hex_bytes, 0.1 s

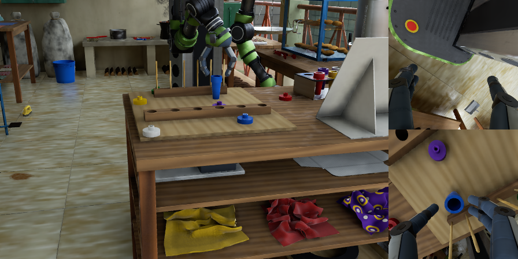R 82 269 1377, -2 99 -10, -97 0 22, 55, tips 0 -37 145, 12 36 147, -12 36 147. L 270 654 1980, -34 91 23, -76 -41 51, 126, tips 0 75 145, 12 -74 147, -12 -74 146. Base. Camera 1179, 0 33 94, 100 -1 0

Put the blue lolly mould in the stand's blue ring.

8028008248008008009CB8007F380080080D80080081A800800800800800800800000800800800800800800800800800800800800
